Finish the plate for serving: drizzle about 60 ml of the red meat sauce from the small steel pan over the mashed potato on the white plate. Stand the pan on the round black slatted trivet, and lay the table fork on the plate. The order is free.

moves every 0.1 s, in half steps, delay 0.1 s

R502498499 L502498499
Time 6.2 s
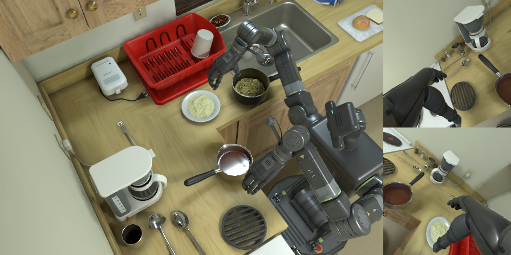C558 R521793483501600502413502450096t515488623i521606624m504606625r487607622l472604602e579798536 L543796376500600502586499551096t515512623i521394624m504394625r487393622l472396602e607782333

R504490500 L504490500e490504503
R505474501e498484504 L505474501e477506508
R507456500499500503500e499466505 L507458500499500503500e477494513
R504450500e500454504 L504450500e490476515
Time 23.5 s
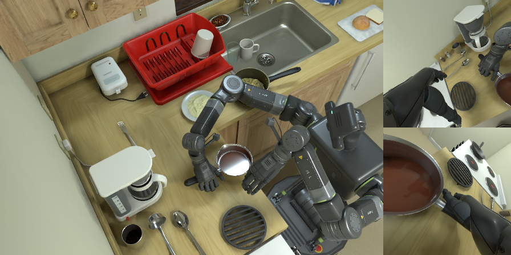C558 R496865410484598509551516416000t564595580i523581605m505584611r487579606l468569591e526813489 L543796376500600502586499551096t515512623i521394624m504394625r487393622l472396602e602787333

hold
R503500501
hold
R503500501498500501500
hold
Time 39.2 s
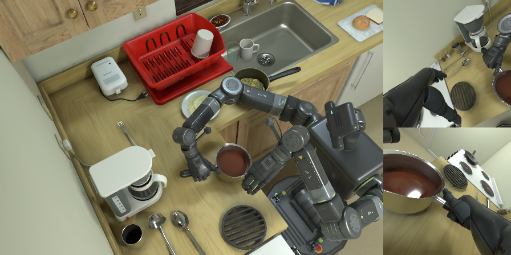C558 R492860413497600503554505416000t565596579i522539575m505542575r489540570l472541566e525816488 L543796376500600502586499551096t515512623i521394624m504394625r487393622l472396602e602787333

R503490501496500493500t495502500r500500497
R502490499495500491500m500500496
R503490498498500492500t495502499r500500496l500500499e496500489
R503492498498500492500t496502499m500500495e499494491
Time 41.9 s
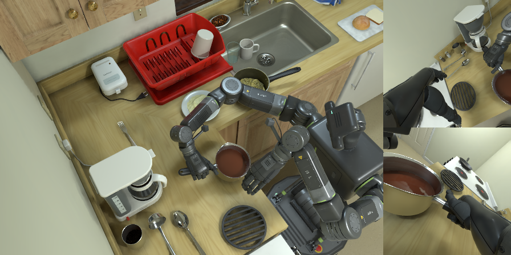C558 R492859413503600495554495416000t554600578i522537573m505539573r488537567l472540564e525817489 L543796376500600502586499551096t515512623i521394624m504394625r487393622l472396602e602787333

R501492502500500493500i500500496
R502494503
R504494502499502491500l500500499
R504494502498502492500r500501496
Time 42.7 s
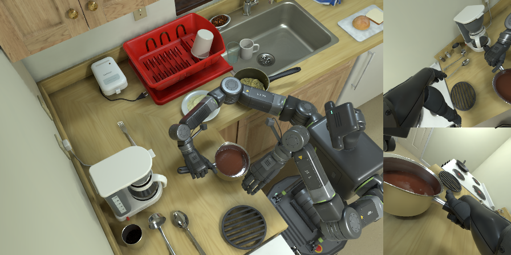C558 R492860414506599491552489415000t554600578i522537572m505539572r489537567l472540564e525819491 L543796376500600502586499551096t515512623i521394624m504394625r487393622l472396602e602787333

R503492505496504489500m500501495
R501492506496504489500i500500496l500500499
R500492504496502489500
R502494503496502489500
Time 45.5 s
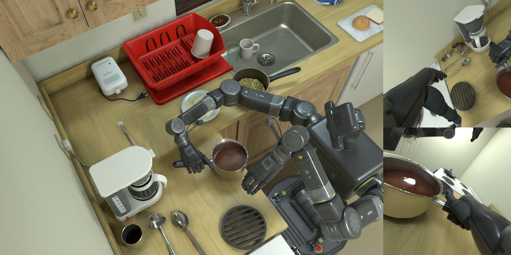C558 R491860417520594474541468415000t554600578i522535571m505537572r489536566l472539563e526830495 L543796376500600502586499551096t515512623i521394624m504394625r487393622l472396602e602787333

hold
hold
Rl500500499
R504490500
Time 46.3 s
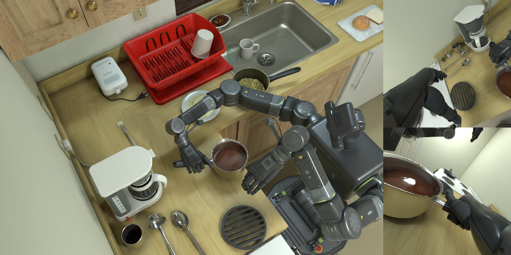C558 R491860417520594474541468415000t554600578i522535571m505537571r489536566l472539563e526830495 L543796376500600502586499551096t515512623i521394624m504394625r487393622l472396602e602787333

hold
hold
hold
hold
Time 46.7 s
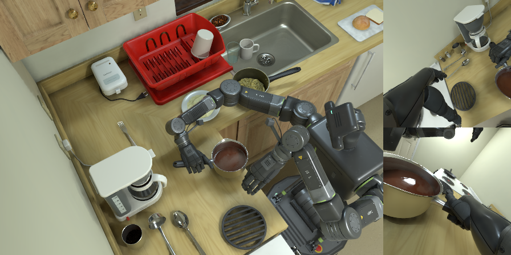C558 R491860417520594474541468415000t554600578i522535571m505537571r489536566l472539563e526830495 L543796376500600502586499551096t515512623i521394624m504394625r487393622l472396602e602787333

hold
hold
hold
hold
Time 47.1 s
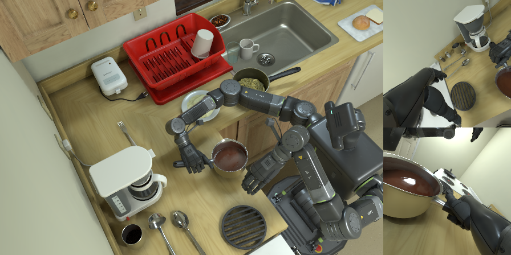C558 R491860417520594474541468415000t554600578i522535571m505537571r489536566l472539563e526830495 L543796376500600502586499551096t515512623i521394624m504394625r487393622l472396602e602787333

hold
hold
hold
hold
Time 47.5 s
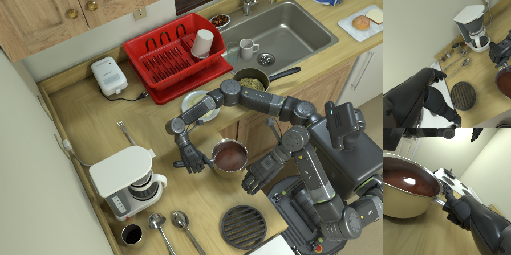C558 R491860417520594474541468415000t554600578i522535571m505537571r489536566l472539563e526830495 L543796376500600502586499551096t515512623i521394624m504394625r487393622l472396602e602787333

hold
hold
hold
hold
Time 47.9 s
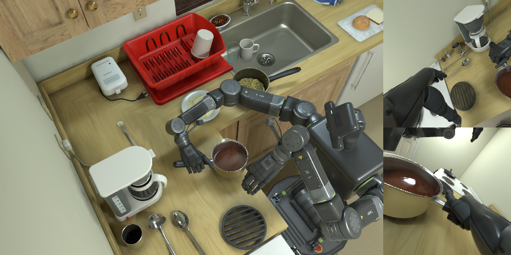C558 R491860417520594474541468415000t554600578i522535571m505537571r489536566l472539563e526830495 L543796376500600502586499551096t515512623i521394624m504394625r487393622l472396602e602787333

hold
hold
hold
hold
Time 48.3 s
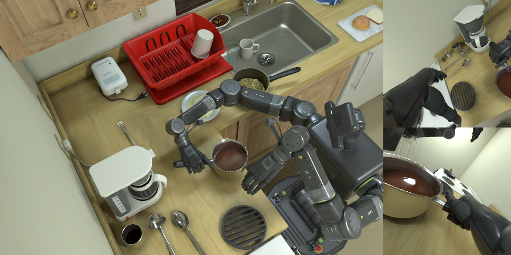C558 R491860417520594474541468415000t554600578i522535571m505537571r489536566l472539563e526830495 L543796376500600502586499551096t515512623i521394624m504394625r487393622l472396602e602787333

hold
hold
hold
hold
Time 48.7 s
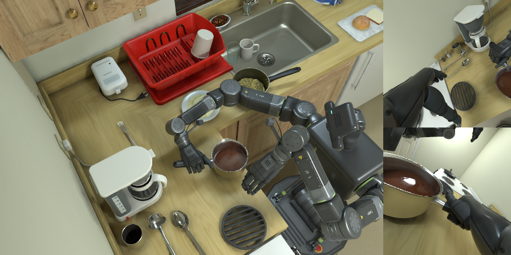C558 R491860417520594474541468415000t554600578i522535571m505537571r489536566l472539563e526830495 L543796376500600502586499551096t515512623i521394624m504394625r487393622l472396602e602787333

hold
hold
hold
hold
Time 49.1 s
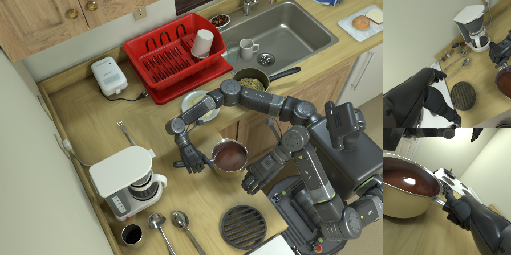C558 R491860417520594474541468415000t554600578i522535571m505537571r489536566l472539563e526830495 L543796376500600502586499551096t515512623i521394624m504394625r487393622l472396602e602787333

hold
hold
hold
hold
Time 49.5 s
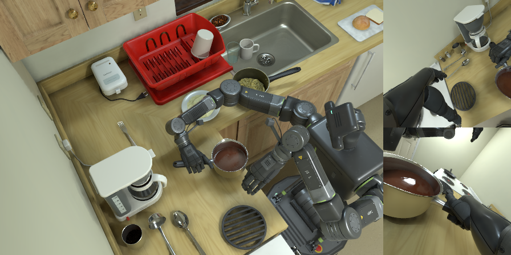C558 R491860417520594474541468415000t554600578i522535571m505537571r489536566l472539563e526830495 L543796376500600502586499551096t515512623i521394624m504394625r487393622l472396602e602787333

hold
hold
hold
hold
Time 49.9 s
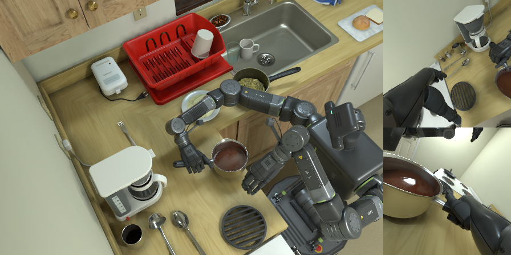C558 R491860417520594474541468415000t554600578i522535571m505537571r489536566l472539563e526830495 L543796376500600502586499551096t515512623i521394624m504394625r487393622l472396602e602787333

hold
hold
hold
hold
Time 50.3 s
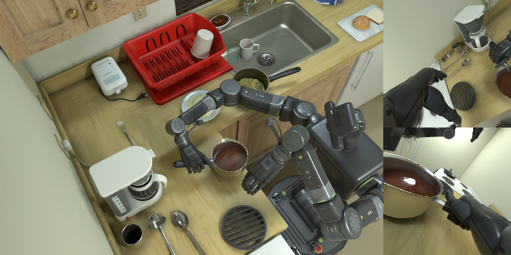C558 R491860417520594474541468415000t554600578i522535571m505537571r489536566l472539563e526830495 L543796376500600502586499551096t515512623i521394624m504394625r487393622l472396602e602787333

hold
hold
hold
hold
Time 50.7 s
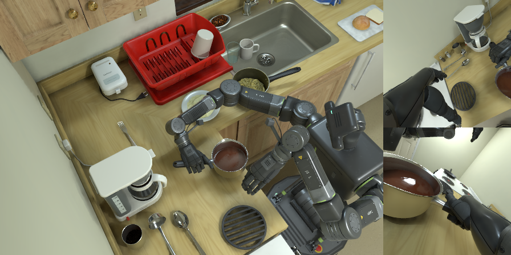C558 R491860417520594474541468415000t554600578i522535571m505537571r489536566l472539563e526830495 L543796376500600502586499551096t515512623i521394624m504394625r487393622l472396602e602787333

hold
hold
hold
hold
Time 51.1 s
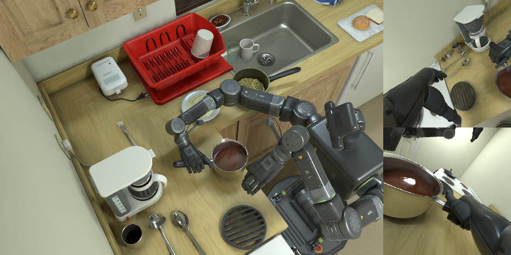C558 R491860417520594474541468415000t554600578i522535571m505537571r489536566l472539563e526830495 L543796376500600502586499551096t515512623i521394624m504394625r487393622l472396602e602787333

hold
hold
hold
hold
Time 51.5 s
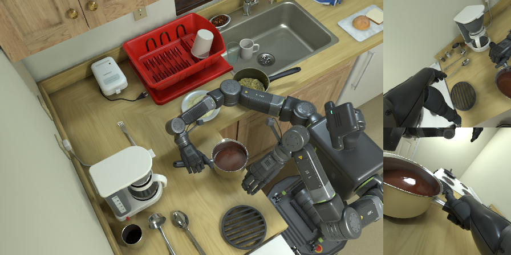C558 R491860417520594474541468415000t554600578i522535571m505537571r489536566l472539563e526830495 L543796376500600502586499551096t515512623i521394624m504394625r487393622l472396602e602787333

hold
hold
hold
hold
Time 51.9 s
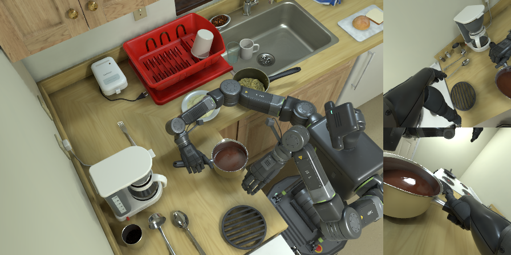C558 R491860417520594474541468415000t554600578i522535571m505537571r489536566l472539563e526830495 L543796376500600502586499551096t515512623i521394624m504394625r487393622l472396602e602787333

hold
hold
hold
hold
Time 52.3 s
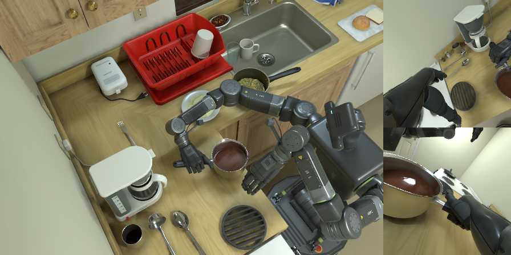C558 R491860417520594474541468415000t554600578i522535571m505537571r489536566l472539563e526830495 L543796376500600502586499551096t515512623i521394624m504394625r487393622l472396602e602787333

hold
hold
hold
hold
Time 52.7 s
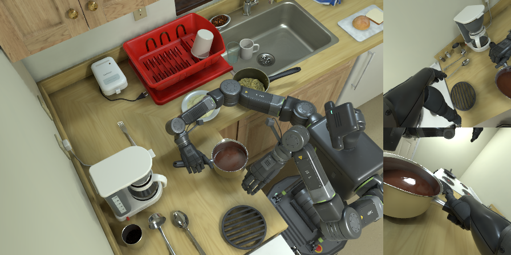C558 R491860417520594474541468415000t554600578i522535571m505537571r489536566l472539563e526830495 L543796376500600502586499551096t515512623i521394624m504394625r487393622l472396602e602787333

hold
hold
hold
hold
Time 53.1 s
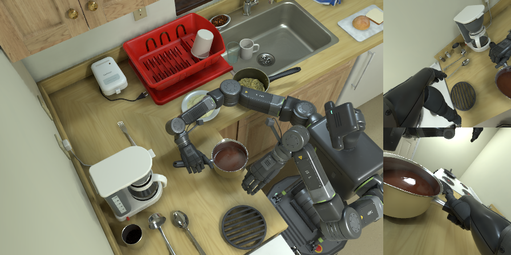C558 R491860417520594474541468415000t554600578i522535571m505537571r489536566l472539563e526830495 L543796376500600502586499551096t515512623i521394624m504394625r487393622l472396602e602787333

hold
hold
hold
hold
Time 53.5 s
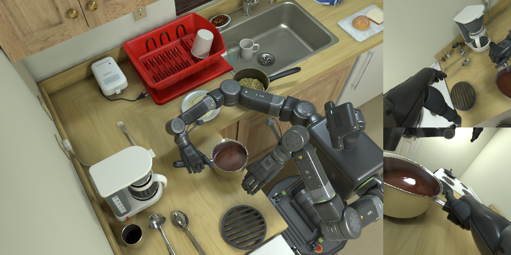C558 R491860417520594474541468415000t554600578i522535571m505537571r489536566l472539563e526830495 L543796376500600502586499551096t515512623i521394624m504394625r487393622l472396602e602787333

hold
hold
hold
hold
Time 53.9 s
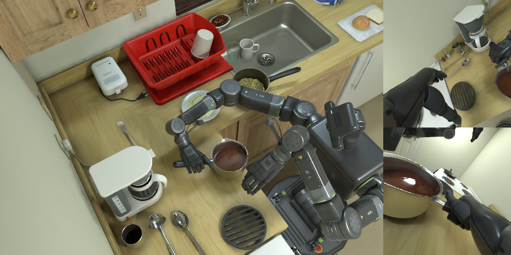C558 R491860417520594474541468415000t554600578i522535571m505537571r489536566l472539563e526830495 L543796376500600502586499551096t515512623i521394624m504394625r487393622l472396602e602787333

hold
hold
hold
hold
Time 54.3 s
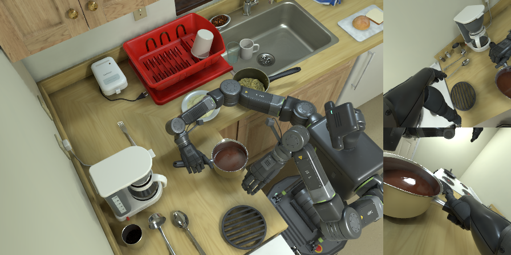C558 R491860417520594474541468415000t554600578i522535571m505537571r489536566l472539563e526830495 L543796376500600502586499551096t515512623i521394624m504394625r487393622l472396602e602787333

hold
hold
hold
R504490500e499514494 L504496500
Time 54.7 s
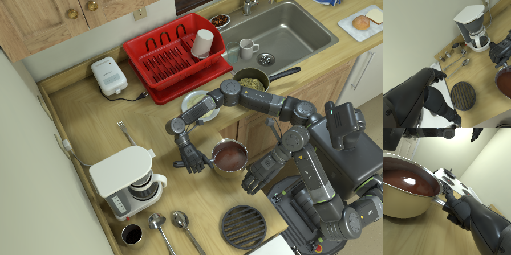C558 R491860417520594474541468415000t554600578i522535571m505537571r489536566l472539563e526830495 L543796376500600502586499551096t515512623i521394624m504394625r487393622l472396602e602787333

Re499520494 L504494500
R505490501e499518494 L504494500e499496503
R503486501e499512491 L504492500e500494500
R504486500e501512490 L506494499e497494499
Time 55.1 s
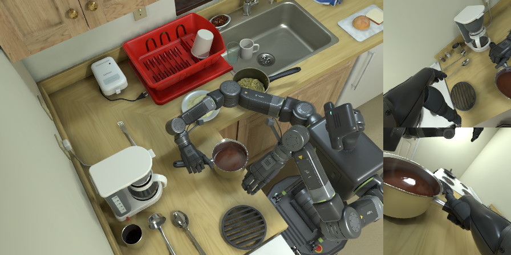C558 R491859417520594474541468415000t554600578i522535571m505537571r489536566l472539563e526833495 L543795376500600501586499551096t515512623i521394624m504394625r487393622l472396602e602786333

R504488500e499510487 L503494498
R504488500e500510488 L503492498
R503488501e500508488 L503492498
R502484499e500506488 L504490500
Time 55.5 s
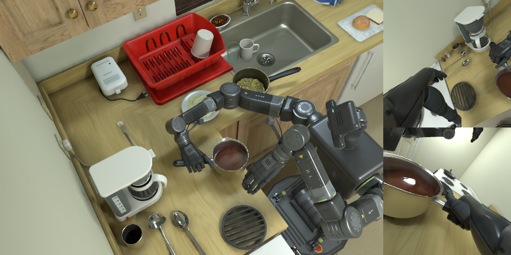C558 R491858417520594474541468415000t554600578i522535571m505537571r489536566l472539563e526835494 L543794376500600502586499551096t515512623i521394624m504394625r487393622l472396602e603785333

R504484500e498502489 L504490500e499494503
R504484500e500502488 L504490500e498494504
R504482500e500500488 L504488500e499492503
R503484498e499502487 L504490500e499492503
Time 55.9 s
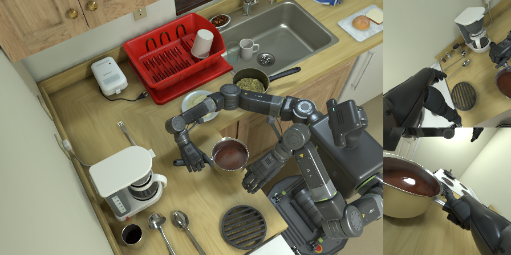C558 R491856417520594474541468415000t554600578i522535571m505537571r489536566l472539563e526835493 L543792376500600502586499551096t515512623i521394624m504394625r487393622l472396602e603783334

R502484499e501502486 L504490500e499492503
R503482501e501500486 L503488498e498492504
R503482501e502498487 L504486500e498492504
R504482500e501500486 L504488500e499492503
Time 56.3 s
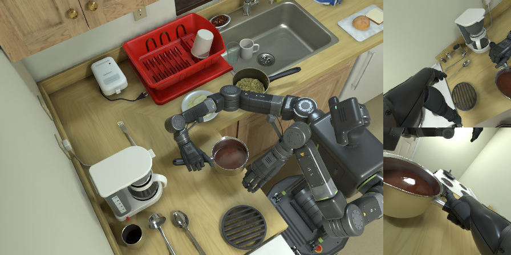C558 R491854417520594474541468415000t554600578i522535571m505537571r489536566l472539563e526836492 L543790376500600502586499551096t515512623i521394624m504394625r487393622l472396602e603782334

R504480500e501498486 L504486500e499490503
R504480500e501498486 L503486498e499490503
R503482501e501496486 L504486500e499490503
R502482499e501496486 L504488500e499492503
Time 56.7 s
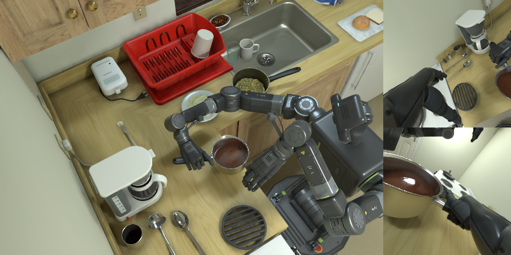C558 R491852417520594474541468415000t554600578i522535571m505537571r489536566l472539563e526835491 L543788376500600502586499551096t515512623i521394624m504394625r487393622l472396602e603780335

R502480499e501496486 L504486500e499490503
R504480500e501496486 L503486498e499490503
R504480500e502496487 L503486498e497488502
R504482500e503496485 L504486500e499490503
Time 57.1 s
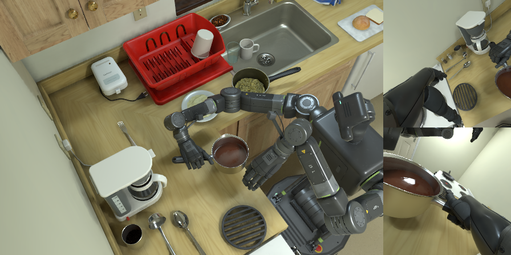C558 R491850417520594474541468415000t554600578i522535571m505537571r489536566l472539563e527835489 L543786376500600502586499551096t515512623i521394624m504394625r487393622l472396602e604778335

R504482500e501494486 L504488500e498490504
R504482500e501494486 L504488500e499492503
R503482501e501494486 L504488500e498492504
R502482499e503494485 L504486500e499490503
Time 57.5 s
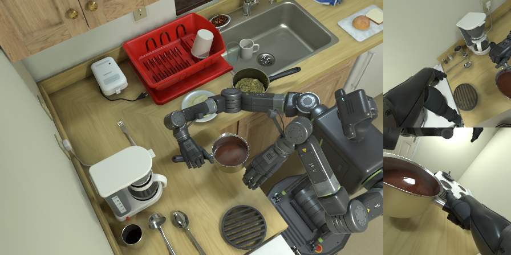C558 R491848417520594474541468415000t554600578i522535571m505537571r489536566l472539563e527834488 L543784376500600502586499551096t515512623i521394624m504394625r487393622l472396602e604776335

R504482500e503494485 L504488500e499490503
R504482500e501494486 L504488500e499492503
R504484500e501496486 L503490498e498494504
R503484498e501496486 L503488498e498492504
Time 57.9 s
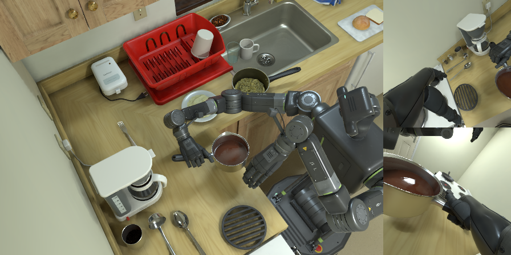C558 R491845417520594474541468415000t554600578i522535571m505537571r489536566l472539563e528833486 L543782376500600502586499551096t515512623i521394624m504394625r487393622l472396602e604774336

R504484500e501494486 L504488500e499492503
R503484501e501494486 L506490499e498494501
R503484501e501496486 L504492500e498494501
R504486500e501496486 L503492498e498494501
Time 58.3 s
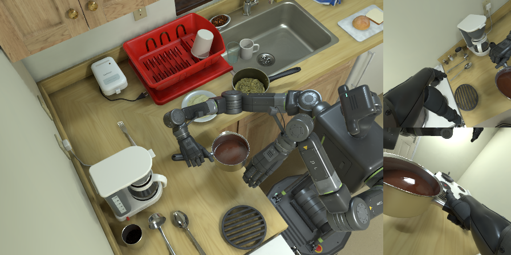C558 R491844417520594474541468415000t554600578i522535571m505537571r489536566l472539563e528833485 L543780376500600502586499551096t515512623i521394624m504394625r487393622l472396602e604773336

R504486500e504496486 L503492498e497492502
R504486500e504496486 L504492500
Re502498487 L504494500
R504490500 L504494500
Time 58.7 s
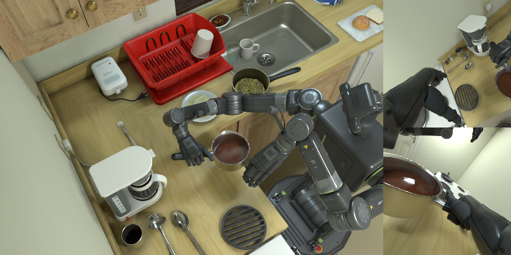C558 R491843417520594474541468415000t554600578i522535571m505537571r489536566l472539563e528833483 L543779376500600502586499551096t515512623i521394624m504394625r487393622l472396602e604772336

R503488501
Re500498484 L504494500e498498501
hold
hold
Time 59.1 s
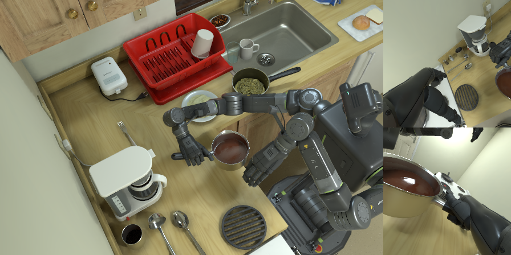C558 R491842417520594474541468415000t554600578i522535571m505537571r489536566l472539563e528834482 L543778376500600502586499551096t515512623i521394624m504394625r487393622l472396602e604771336

hold
hold
hold
hold
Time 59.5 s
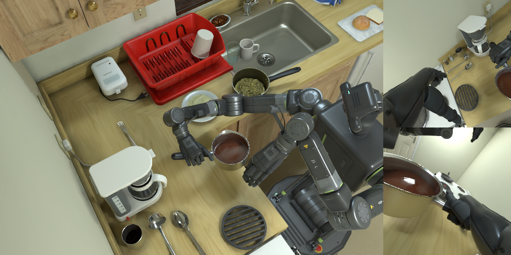C558 R491842417520594474541468415000t554600578i522535571m505537571r489536566l472539563e528834482 L543778376500600502586499551096t515512623i521394624m504394625r487393622l472396602e604771336

hold
Re499480510
Re499468522
Re496454530
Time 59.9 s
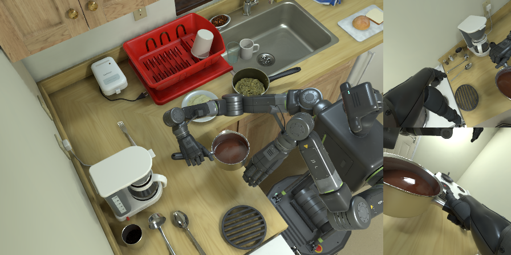C558 R491842417520594474541468415000t554600578i522535571m505537571r489536566l472539563e528834482 L543778376500600502586499551096t515512623i521394624m504394625r487393622l472396602e604771336

Re497440539
Re496428546
Re496414553
Re497400559
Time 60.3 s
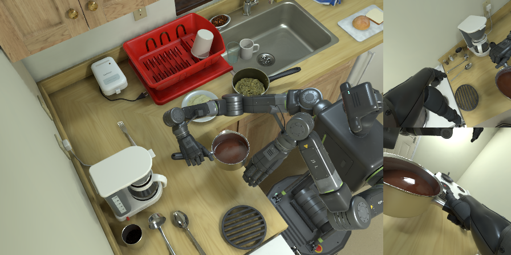C558 R491842417520594474541468415000t554600578i522535571m505537571r489536566l472539563e528834482 L543778376500600502586499551096t515512623i521394624m504394625r487393622l472396602e604771336

R503492498e498394557
Re497372566
Ri500500495e500378560
Re503410537
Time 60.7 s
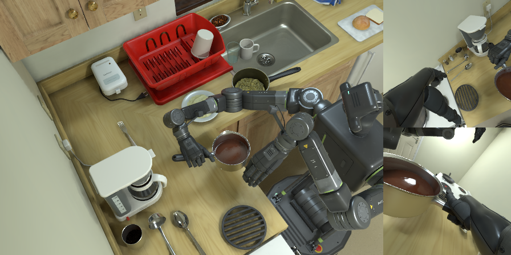C558 R491842416520595475543469415000t554600578i522535571m505537571r489536566l472539563e528822489 L543778376500600502586499551096t515512623i521394624m504394625r487393622l472396602e604771336

Re502428520 L504498500
Rr500501496e502436511
Re502436511
Re502436511
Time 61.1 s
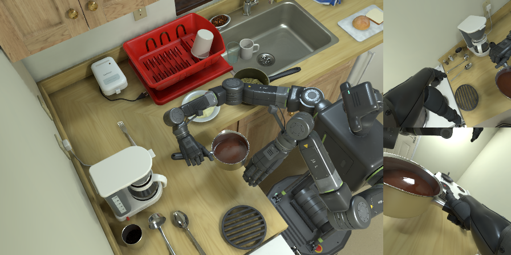C558 R491842417520594474541468415000t554600578i522535571m505537571r489536566l472539563e528821490 L543778376500600501586499551096t515512623i521394624m504394625r487393622l472396602e604771336

Re502436511
R504492502e502436508
Re502436511
hold
